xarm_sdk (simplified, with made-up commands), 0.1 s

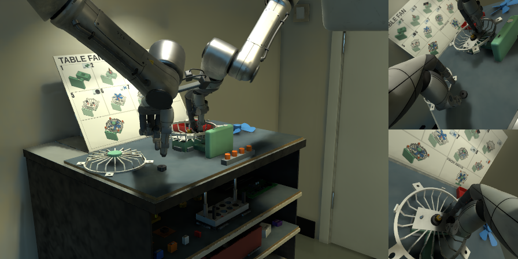R 633 -60 64, 0 -1 -100, 97 -25 0, 10, tips 15 30 134, 18 66 136, 7 48 69, -11 45 62. L 519 147 68, 0 0 -100, -95 30 0, 19, tips 14 -26 134, 16 -75 135, 7 -46 80, -11 -44 71. Camera -245 675 346, 75 -62 -25, -64 -77 -2
right.set_servo_cartesian([632.8, -59.6, 63.6, 179.8, 0.5, 75.6])
right.set_gripper_position(86)
right.move_thumb(15.2, 30.4, 134.2)
right.move_index(17.9, 66.4, 135.6)
right.move_middle(7.2, 47.6, 69.2)
right.move_ring(-10.6, 44.6, 61.7)
left.set_servo_cartesian([519.0, 146.9, 67.6, -180.0, -0.2, -107.3])
left.set_gripper_position(154)
left.move_thumb(14.5, -25.8, 134.3)
left.move_index(16.1, -75.2, 135.3)
left.move_middle(6.8, -46.5, 80.0)
left.move_ring(-10.6, -43.8, 71.3)

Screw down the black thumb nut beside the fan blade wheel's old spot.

right.set_servo_cartesian([632.5, -59.6, 65.0, 180.0, 0.0, 106.0])
right.set_gripper_position(111)
right.move_thumb(15.4, 28.2, 134.1)
right.move_index(18.3, 69.2, 135.7)
right.move_middle(7.2, 47.5, 69.2)
right.move_ring(-10.5, 44.8, 61.3)
left.set_servo_cartesian([518.9, 146.3, 67.6, -180.0, -0.2, -107.3])
left.set_gripper_position(153)
left.move_thumb(14.4, -25.1, 134.0)
left.move_index(15.8, -74.6, 135.2)
left.move_middle(6.7, -46.6, 80.3)
left.move_ring(-10.6, -43.8, 71.4)
